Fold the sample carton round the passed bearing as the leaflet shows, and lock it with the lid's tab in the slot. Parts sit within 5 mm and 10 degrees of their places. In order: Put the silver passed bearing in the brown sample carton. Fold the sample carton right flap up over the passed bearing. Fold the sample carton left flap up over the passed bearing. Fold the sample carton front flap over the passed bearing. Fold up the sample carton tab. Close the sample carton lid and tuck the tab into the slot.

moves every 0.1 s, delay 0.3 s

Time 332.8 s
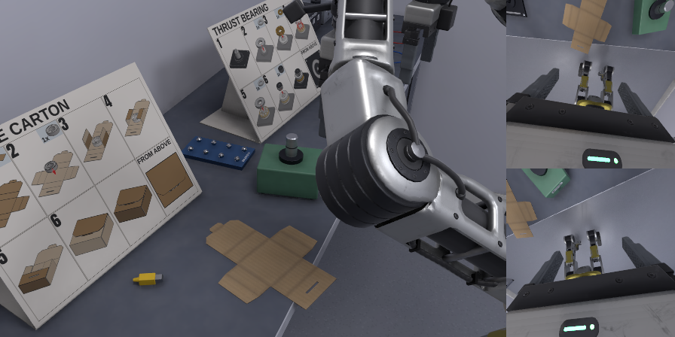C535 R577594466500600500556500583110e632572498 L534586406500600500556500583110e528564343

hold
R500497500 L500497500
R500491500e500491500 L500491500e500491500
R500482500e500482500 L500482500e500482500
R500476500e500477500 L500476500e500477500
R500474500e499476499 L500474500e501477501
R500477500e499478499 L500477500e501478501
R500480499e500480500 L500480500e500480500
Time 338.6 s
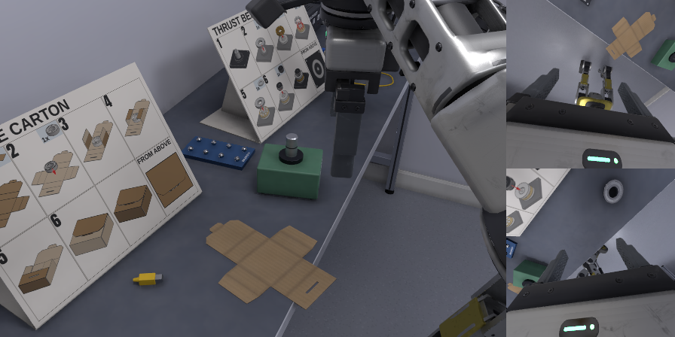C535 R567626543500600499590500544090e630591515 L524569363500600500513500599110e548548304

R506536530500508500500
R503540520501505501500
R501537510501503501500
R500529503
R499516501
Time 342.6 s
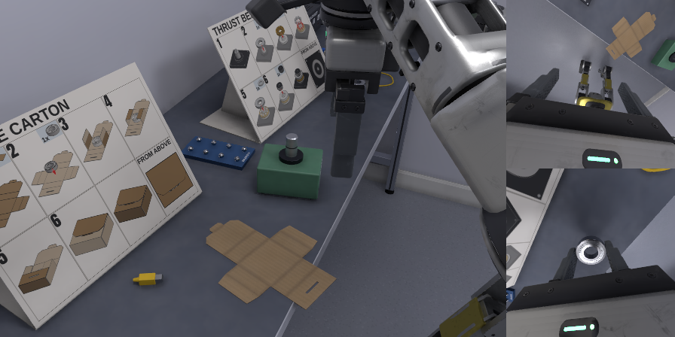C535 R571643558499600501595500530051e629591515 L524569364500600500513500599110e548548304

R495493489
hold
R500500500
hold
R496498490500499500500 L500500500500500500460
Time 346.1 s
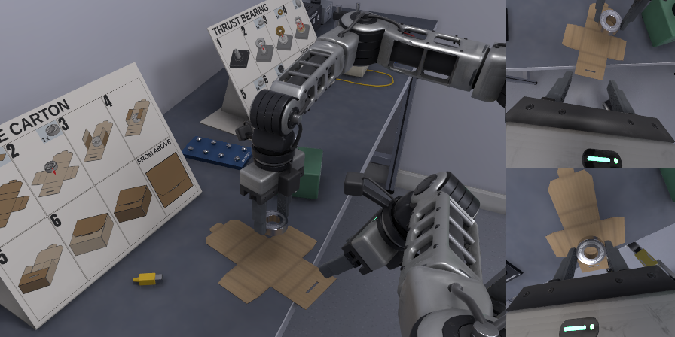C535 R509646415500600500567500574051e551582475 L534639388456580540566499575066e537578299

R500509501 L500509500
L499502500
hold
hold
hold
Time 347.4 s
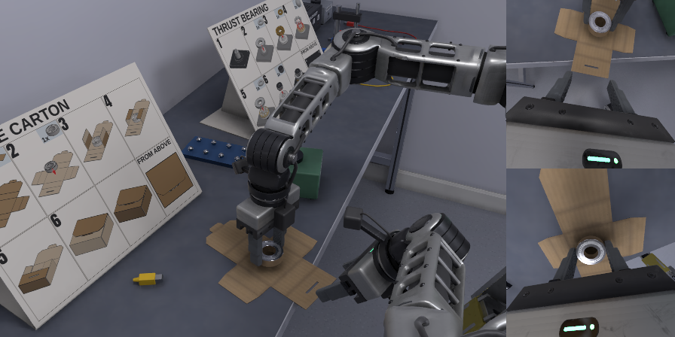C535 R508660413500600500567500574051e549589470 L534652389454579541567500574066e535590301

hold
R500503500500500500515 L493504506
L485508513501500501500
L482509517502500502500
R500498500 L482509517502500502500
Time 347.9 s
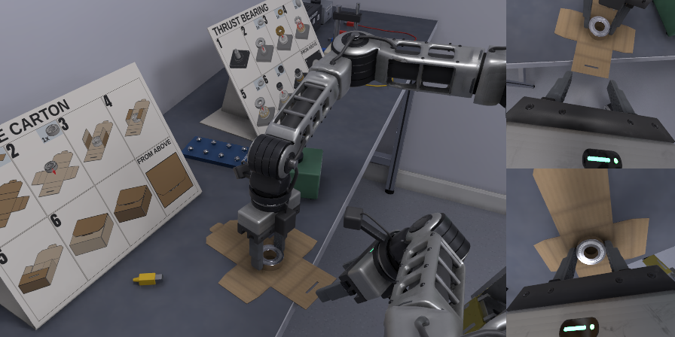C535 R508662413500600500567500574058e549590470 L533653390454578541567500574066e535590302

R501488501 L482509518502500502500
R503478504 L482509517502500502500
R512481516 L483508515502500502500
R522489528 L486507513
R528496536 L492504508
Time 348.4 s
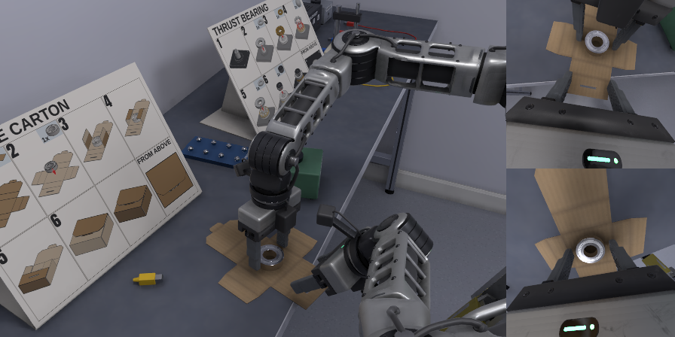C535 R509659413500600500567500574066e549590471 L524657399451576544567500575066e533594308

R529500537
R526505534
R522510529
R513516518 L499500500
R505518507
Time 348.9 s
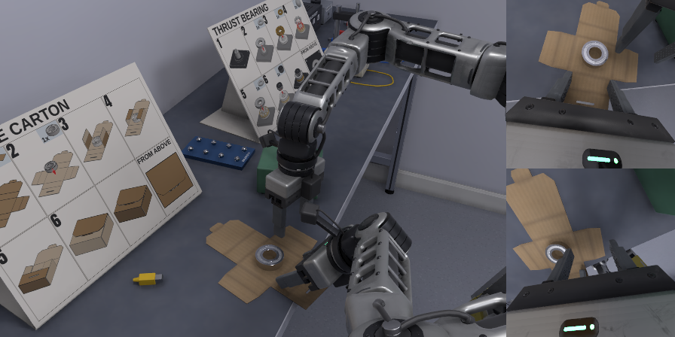C535 R521655429499600500567501574066e559586487 L519660403450574545567500574066e532596312

R501513501
hold
hold
hold
hold
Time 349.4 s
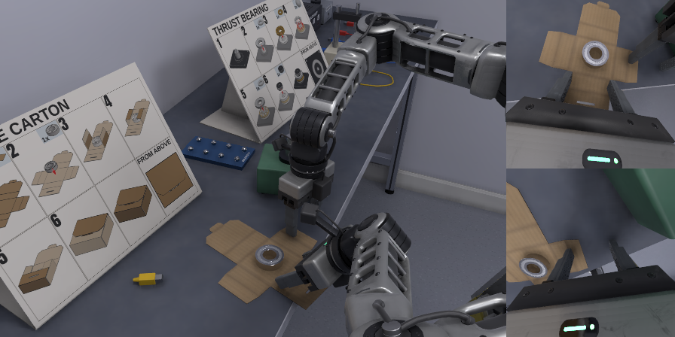C535 R526662436500600500567500574066e565589494 L519660403450574545567500575066e532596312

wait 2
R500500500500499500460 L501503500
R500500501500499500460 L501506501
R501500501500500500460 L501507501
R501500500500500500472 L500505500
R500502500 L500504500500500500500
R499503500
R498505499
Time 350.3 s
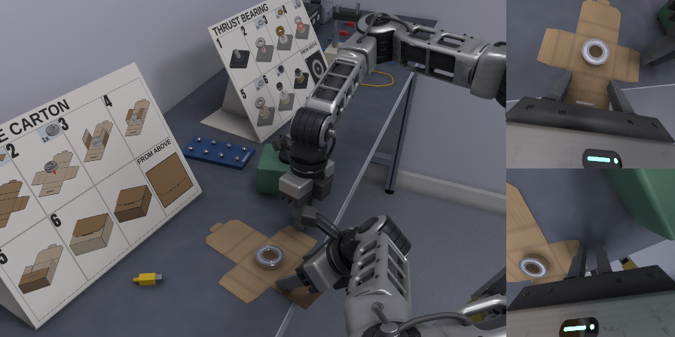C535 R526662436500600500567500575019e565589494 L519661403450574545567500575066e532597312

R498506498
R497504496
R495502494e494498494
R495500494
R497496497
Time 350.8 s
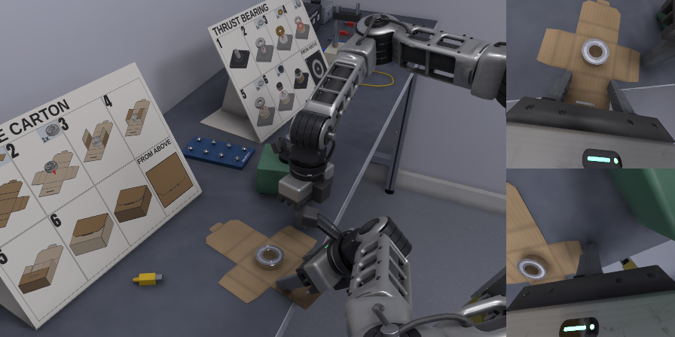C535 R526663436500600500566500575000e564590494 L519661403450574545567500575066e532598312

R498490498
R497485497
R495483494
R494484492
R500492499
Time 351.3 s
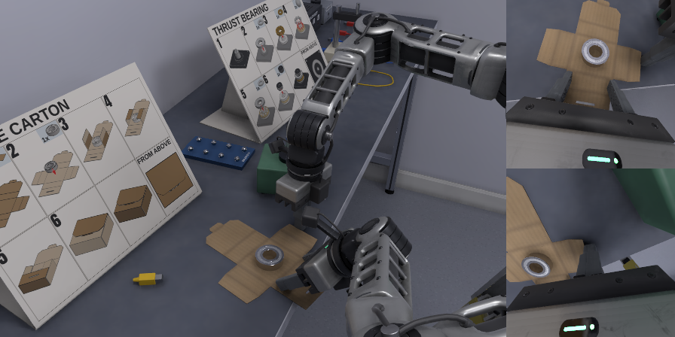C535 R525661434500600500567500575000e563588492 L519661403450574545567500575066e532598312

R507503508
R508512510
R505515506
R502512503
R500508501
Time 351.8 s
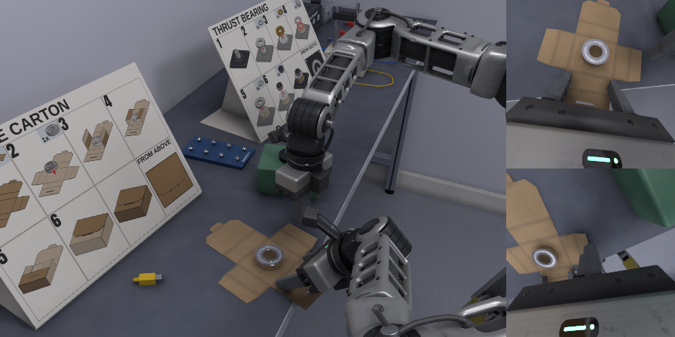C535 R525657434500600500566500575000e564586493 L519661403450574545567500575066e532598312

hold
R500501500
hold
hold
hold
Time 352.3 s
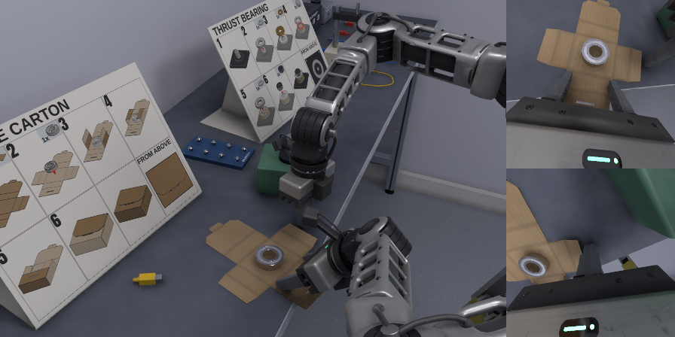C535 R527662436500600500566500575000e565589494 L519661403450574545567500575066e532598312

R498503499
R497506498
R497505497
R496500495
R492492491
R489485488
R485480484
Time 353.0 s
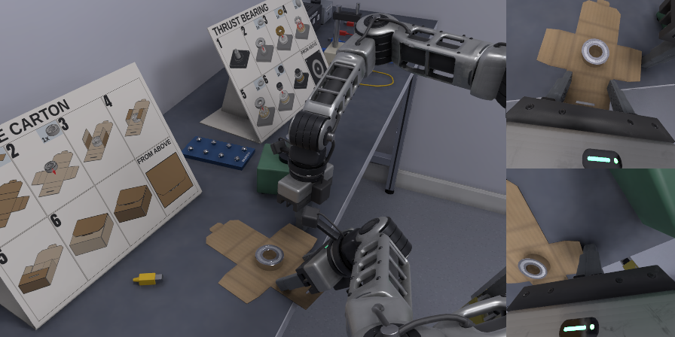C535 R526663435500600500566500575000e563590493 L519661403450574545567500575066e532598312

R485482484 L501504500
R487487486
R488494488
R489502488
R489507489
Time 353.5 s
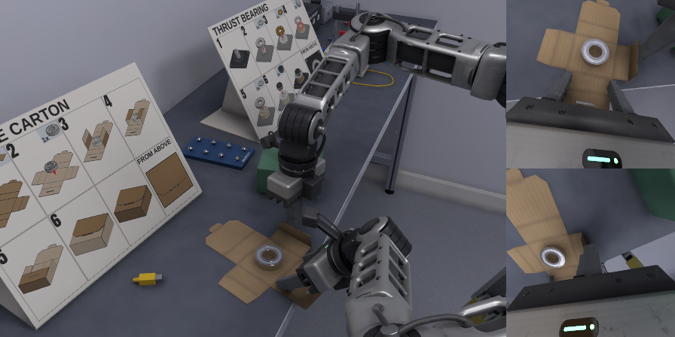C535 R519655428500600500566500575000e558586486 L519661403449574545566500575065e532598312

R490507489e492499487
R490505489e492499487
R489502488
R489503487
R491505489
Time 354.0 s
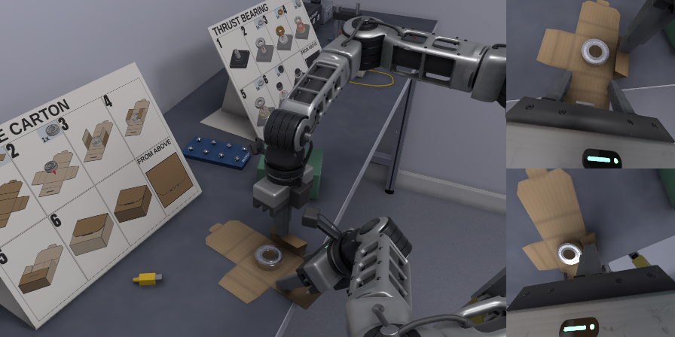C535 R514656422500600500566500575000e553587479 L519661403449574545566500575065e532598312

R492505490
R488497486
R481488479
R473491471
R468500464
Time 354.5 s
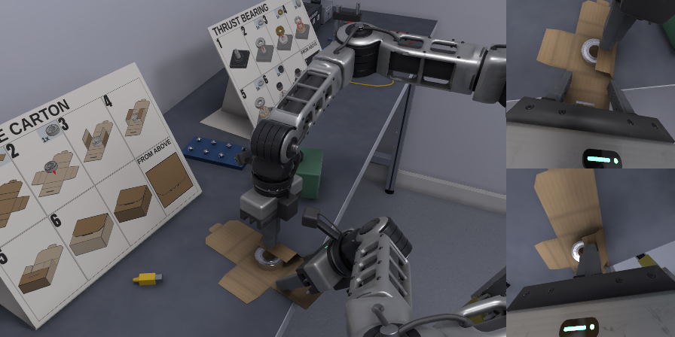C535 R509657416500600500566500575000e550588473 L519661403449574545566500575065e532598312

R466506462
R467508465
R478515475
R489520487
R495516496
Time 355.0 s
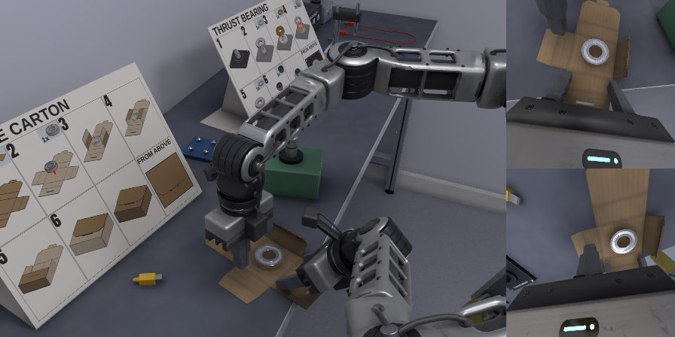C535 R493656398501600500566500575000e543591445 L519661403449574545566500575065e532598312

R497509499
R499506501
R502506502
R504503504
R505501506
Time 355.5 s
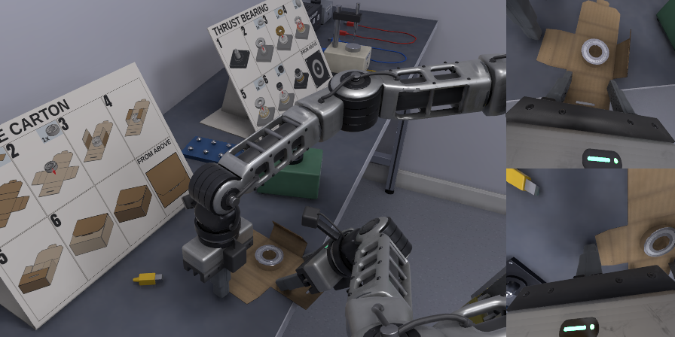C535 R488662393500600500566500575000e543595437 L519661403449574545566500575065e532598312

R504499505
R503495504
R503490503
R504487504
R506484506
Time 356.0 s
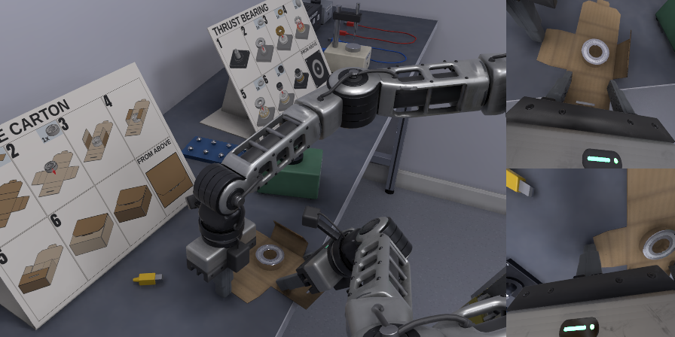C535 R489663394499600499566501575000e543595441 L519661404450574545567500574065e532598312

R507484507
R500493500
R492504491
R491512490
R494515494
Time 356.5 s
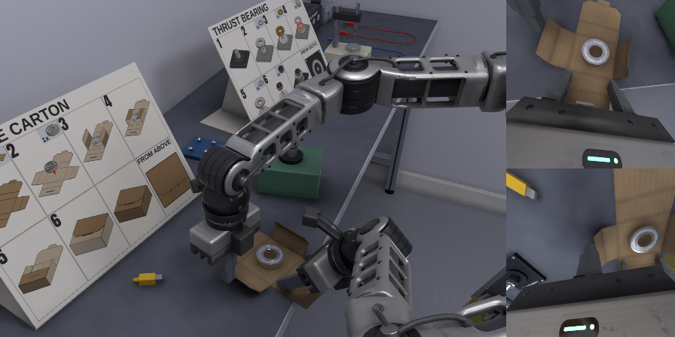C535 R491656396499600500566501575000e543591446 L520661404450574545567500574065e532598312

R497512497
R499508498
hold
hold
hold
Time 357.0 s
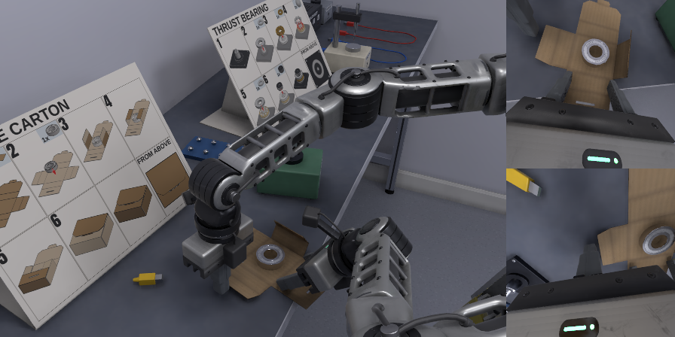C535 R488661393500600500566500575000e543594438 L520661404450574545567500574065e532598312

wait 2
R501504502500501500500
R502507504
R503506505
R505501506
R508492509
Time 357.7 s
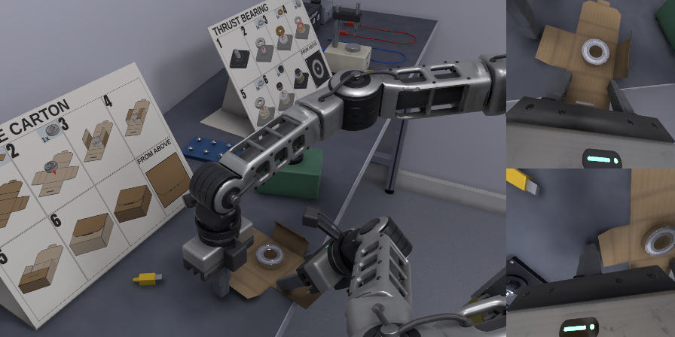C535 R488662393500600500567500574000e543595438 L520661404450574545567500574065e532598312

R511484513
R514482516
R513482515
R512487514
R511494513
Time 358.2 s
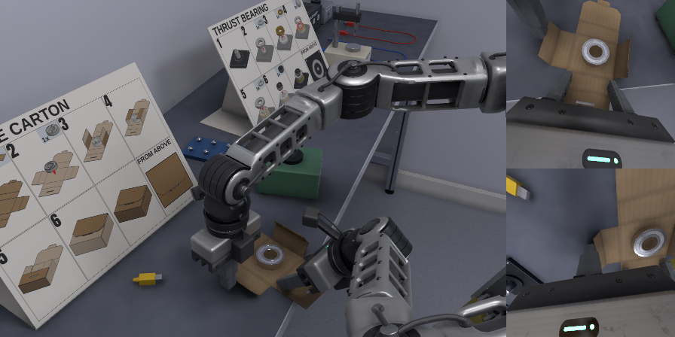C535 R492660397499600500567501574000e543593446 L520661404450574545567500574065e532598312

R510502512
R510508511
R510508511
R510505511
R511504512
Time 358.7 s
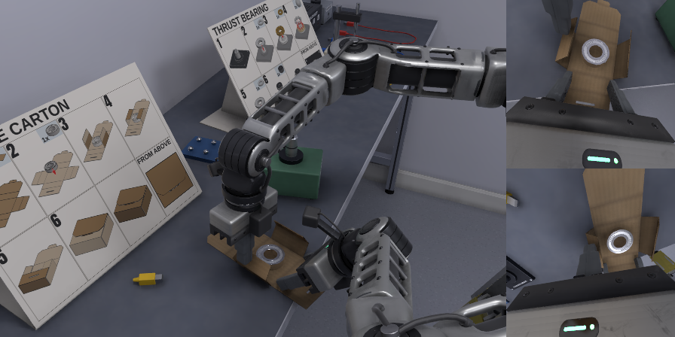C535 R499655405499600500567500574000e545589460 L520661404450574545567500574065e532598312

R511505512
R509505510
R507502509500500499500
R504490507497500496500
R502478506493500492500
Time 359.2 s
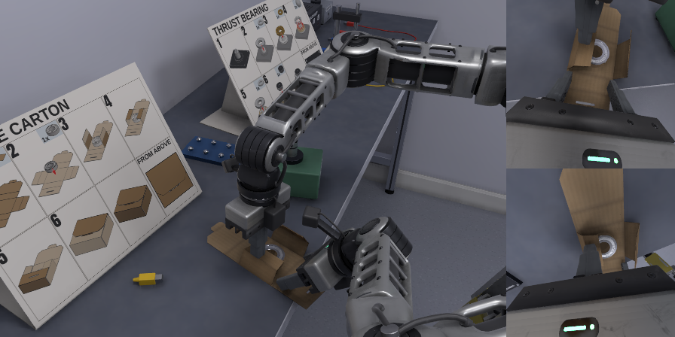C535 R505657411500600500567500574000e548589468 L520661404450574545567500574065e532598312

R500479505491501490500
R500486503491500489500
R500491502490500489500
R499492503490500490500
R500494503492500491500
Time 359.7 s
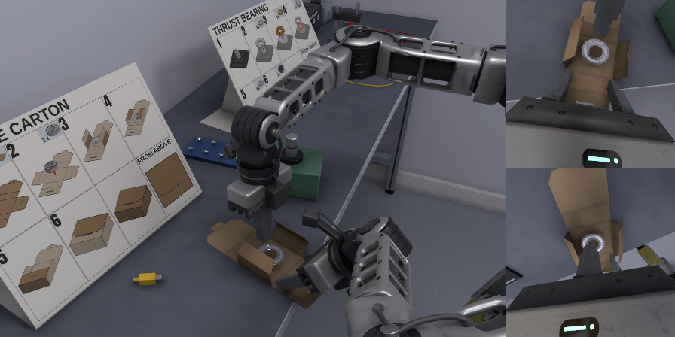C535 R507650414511599490568500574000e550588472 L520661404450574545567500574065e532598312

R500494502494500492500
hold
R499499500499500499500
R500501500
hold
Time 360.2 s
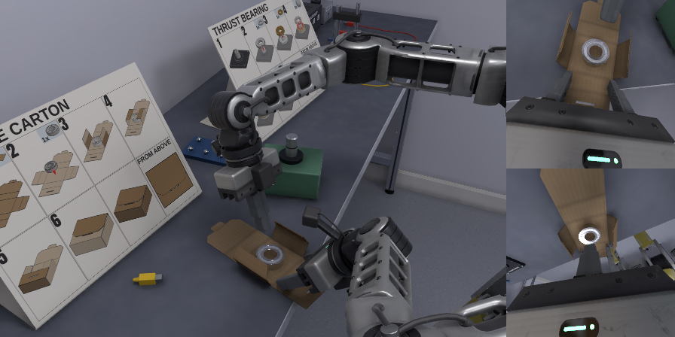C535 R507646416527593475567500574000e549591472 L520661404450574545567500574065e532598312

hold
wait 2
R499500500500500500540 L506496494499500499512
R499500500500500500540 L513489487498500498500
R500499500500500500540 L520489481
R501501500500500500540 L526495477499501499500
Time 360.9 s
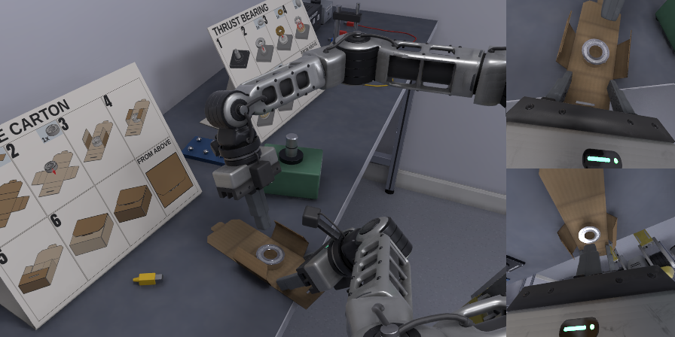C535 R506646416527593475567500574014e549591472 L521661403450574545567500574078e532597311

R500508500500500500540 L528502474499500499500
R500515500500500500529 L526507476499500499500
R500516500 L514516488
R500514500 L500522500e500512504
R500509500e499501499 L493520507
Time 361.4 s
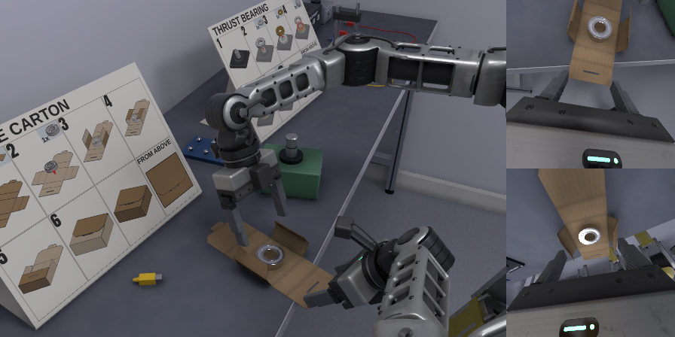C535 R507648416528593475567500574107e549592472 L532659392452576544567500574077e535596303

L491513508
L495507505
hold
L500500500
hold
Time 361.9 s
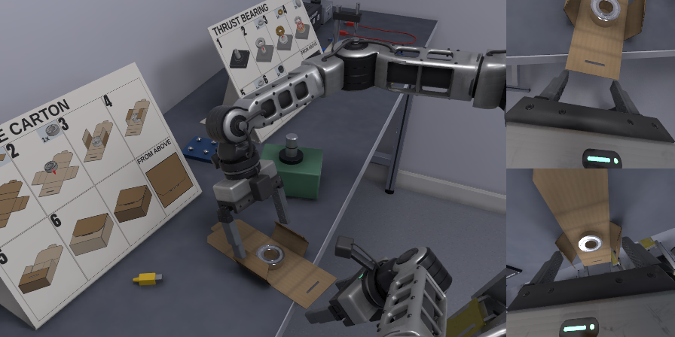C535 R507653416527593475567500574110e549594472 L532667392452576543567500574077e535601304

hold
R500503500500500500460
R500505501500500500460 L499499500
R500505501500500500460 L496490503499500499500
R500505500500500500490 L493481507
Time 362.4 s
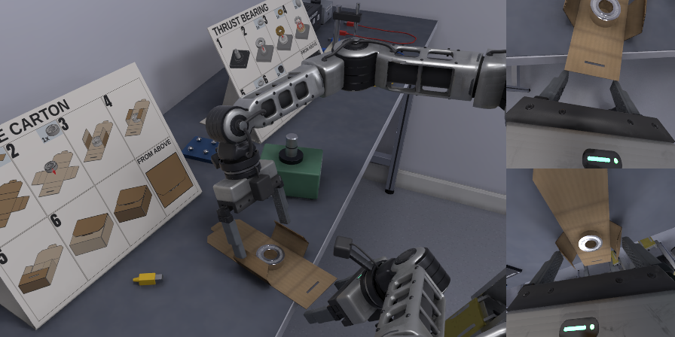C535 R507653415527593475567500574109e549594472 L532668392452576544568500574077e535602304

L491475510
L488474512501500501500
L486477513502500502500
L486482513
L490490508501500501500
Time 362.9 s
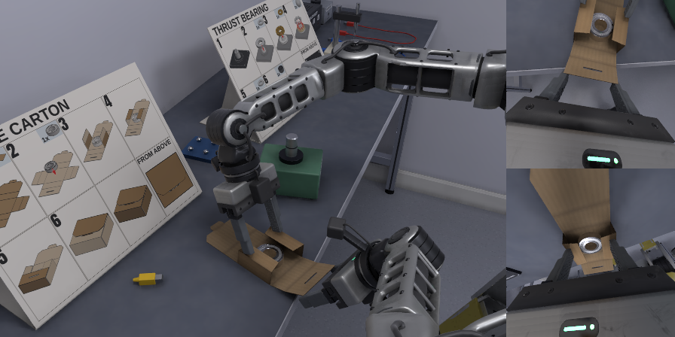C535 R506655416527593475567500574068e549595472 L529659395453577543567500574077e534596306

hold
hold
hold
R500501499 L491498508500500501500
R499501499 L483496515501500501500
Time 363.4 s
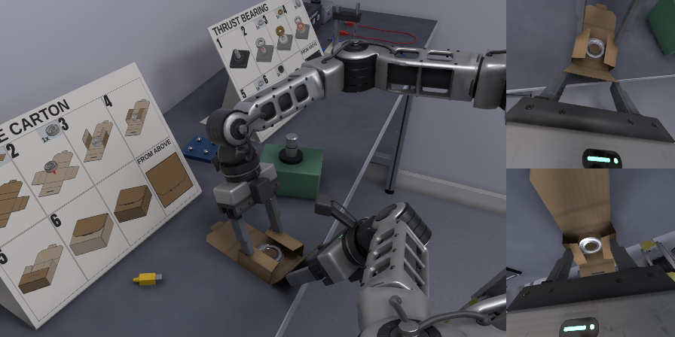C535 R506655416527593475567500574068e549595472 L524653399451575544567500574077e533591308

L482498516502500502500
L485501513502500502500
L489502510502500502500
L492501507
L494502505502500502500
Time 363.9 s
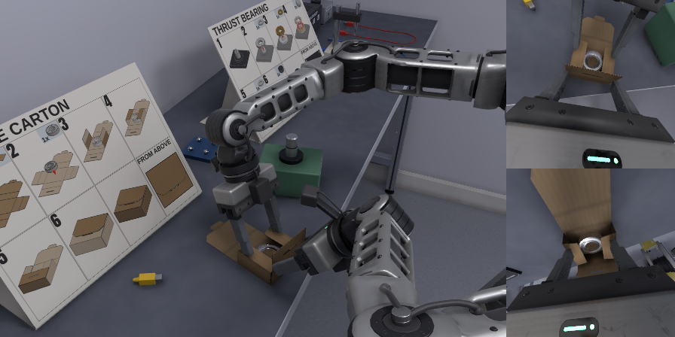C535 R506655415527593475567500574068e549595471 L518652405450573546567500574077e532591311

L495504504
L498506502
L499508501
L500508500500500500500
hold
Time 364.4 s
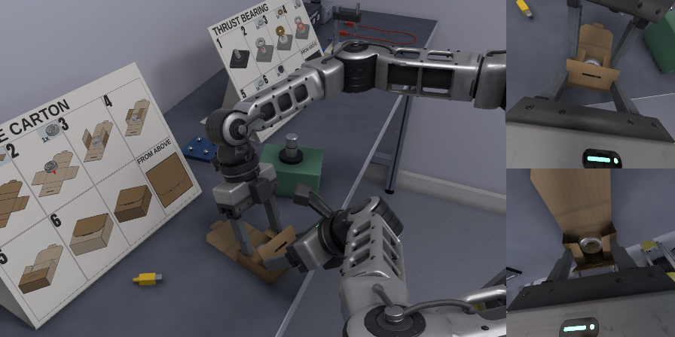C535 R506655415527593475567500574068e549595471 L515653408448571548567500574077e531594314

hold
hold
hold
R500502500500500499500 L500503500
L499498501
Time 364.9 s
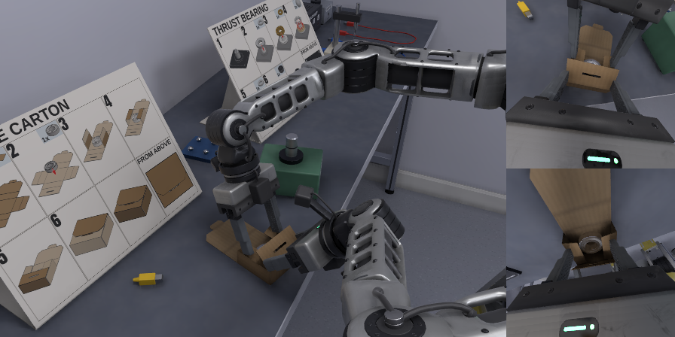C535 R506655415527593475567500574068e549595471 L515653408447570548567500574077e531594313

L497495503
R500501500 L496493504
L496498503
L497503502
L499506501
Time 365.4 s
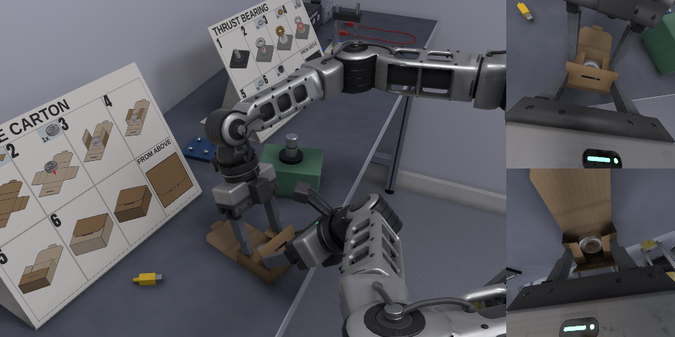C535 R506655415528593475567500574068e549595471 L514651409448571548567500574077e531592314

L500508500
L501510499
L502510498
Le500500501
hold
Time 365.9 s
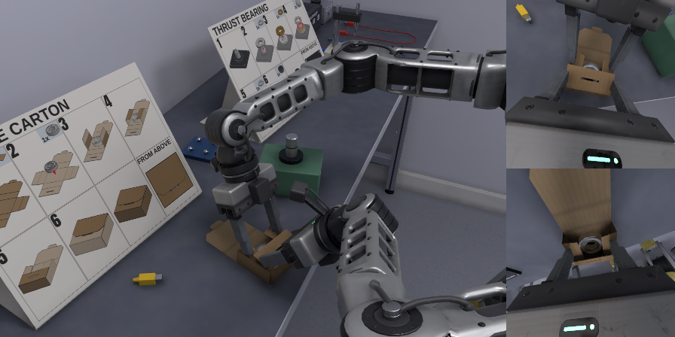C535 R506655415528593475567500574068e549595471 L513653409447570548567500574077e531594315

L501507499
hold
hold
R493492506502500502500
R485485514504500504500
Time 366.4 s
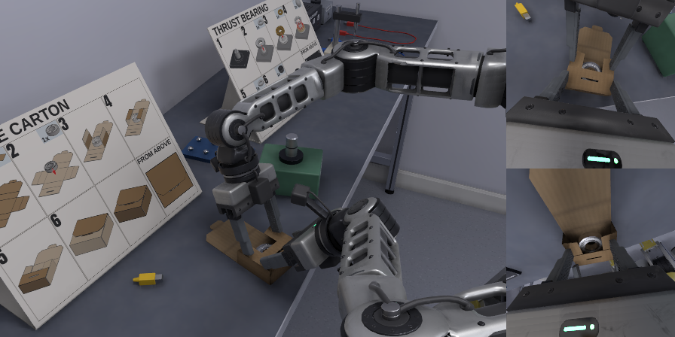C535 R506655415528593475567500574068e549594471 L514653409447569548567500574077e531594315

R473490524507500508500
R464500531510500512500
R461506535512500513500
R461508535512500513500
R467513530511500512500
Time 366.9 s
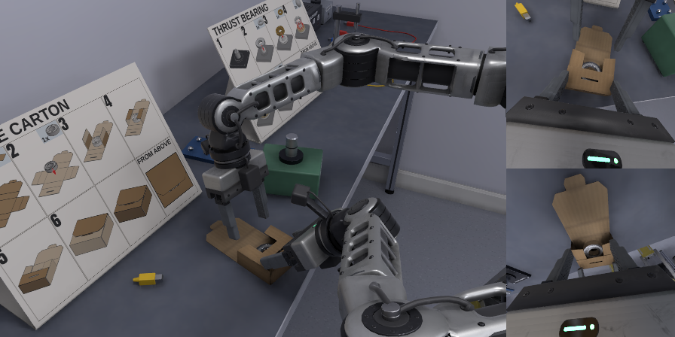C535 R498651423519597482567500574068e549591470 L514653409447569549567500574077e531594315

R475518523510500511500
R483520516509500510500
R489518509506500508500
R494511504503500504500
hold
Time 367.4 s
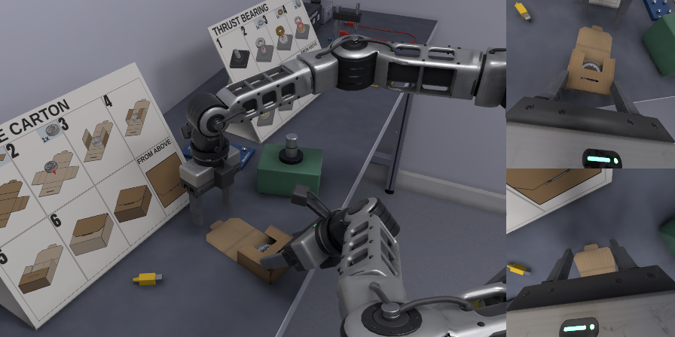C535 R481658439498600503567500574068e547591467 L514653409447569549567500574077e531594315

R499501500
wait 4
R500501500500500500460
R501502500500500500460
R501503499500500500460
R501505499500500500470
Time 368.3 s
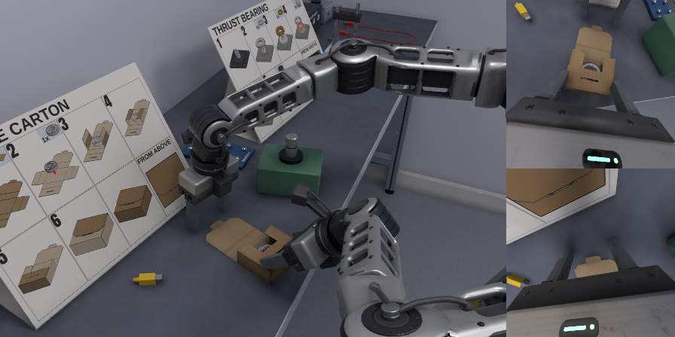C535 R479662440492599507567500574068e547593467 L514653409447569549567500574077e531594315

R501505499
R502503499
R503502497
R505501496
R505498496
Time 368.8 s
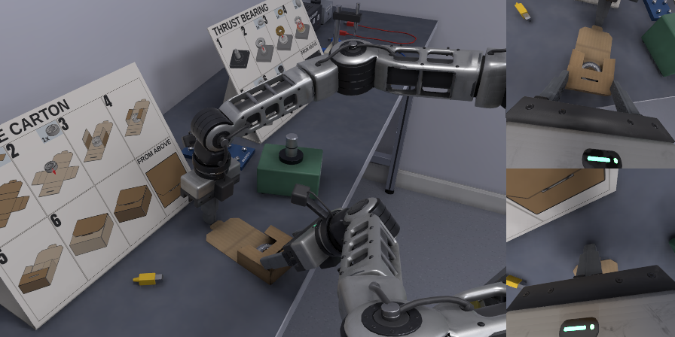C535 R480663440492599507567500574000e548593467 L514653409447569549567500574077e531594315

R503495497
R503494496
R504495495
R506497493
R508500492
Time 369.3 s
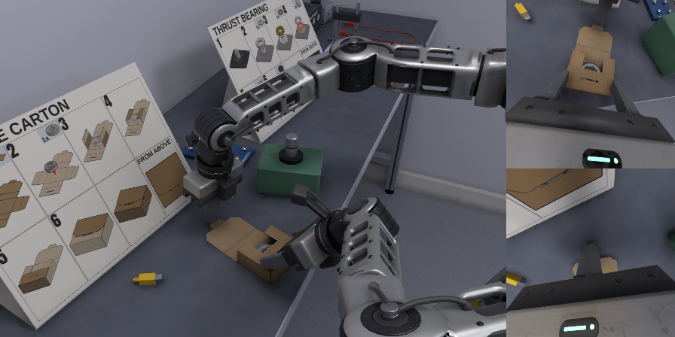C535 R481662439491599507567500574000e548592468 L513653409447569549567500574077e531594315

R507503493
R506506493
R504508495
R502506498
R499499501
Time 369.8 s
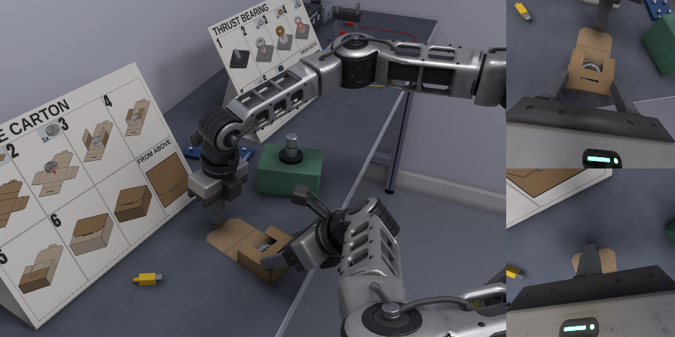C535 R484661436492599507567500574000e548591470 L514653409447569549567500574077e531594315

R496493503
R492489507
R490490509
R492500507
R495509505
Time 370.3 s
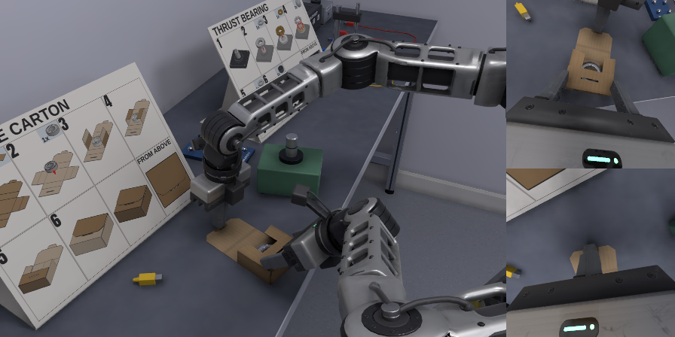C535 R485661436492599507567500574000e548591470 L514653409447569549567500574077e531594315

R498509503
hold
hold
hold
hold
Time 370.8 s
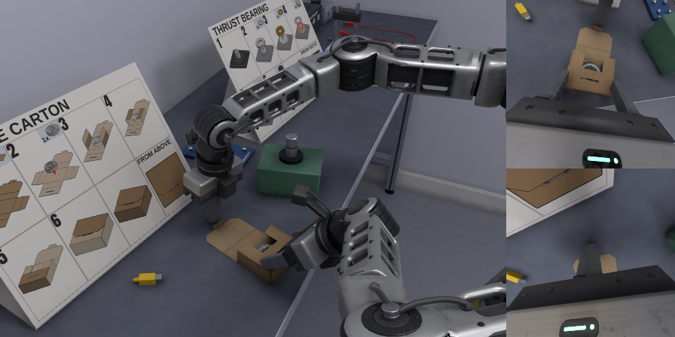C535 R481661439492599507567500574000e548592468 L514653409447569549567500574077e531594315

hold
hold
R501502499498501498538
R503504497497501496500
R503505497498500497500
R502504498499500499500
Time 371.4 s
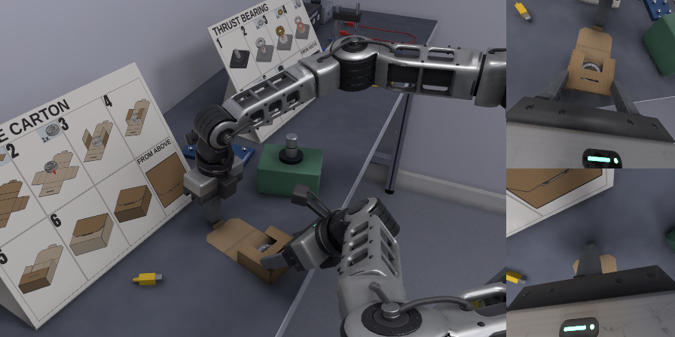C535 R481661439492600506567500574000e548592468 L514653409447569549567500574077e531594315

R501504499
R501504499
R503503497
R505502496
R504500496
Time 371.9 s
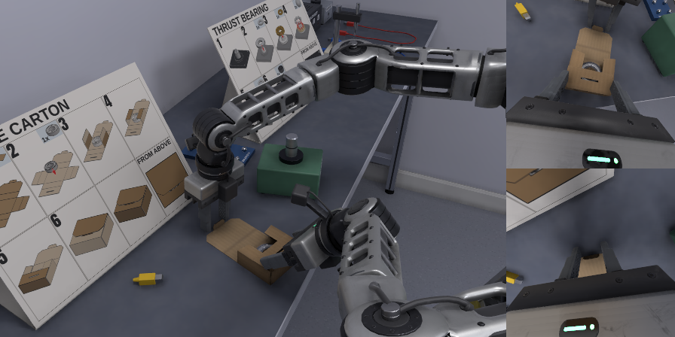C535 R483663438496600504568500573038e548593468 L514653409447569549567500574077e531594315

R502497497
R502493497
R501492497
R499496499
R496501502
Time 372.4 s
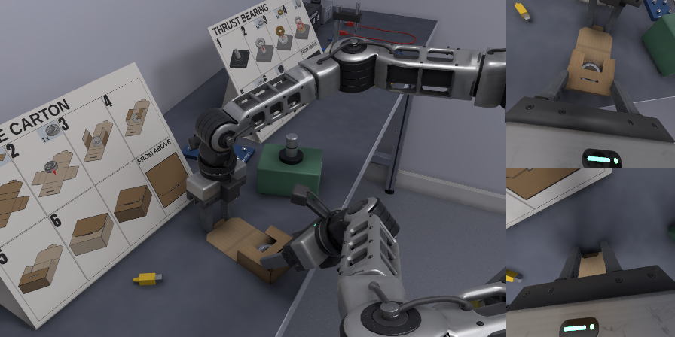C535 R484662437495600504568500573038e548592469 L513653409447569549567500574077e531594315

R496507503
R498510501
R502508498
R504502496
R504498496
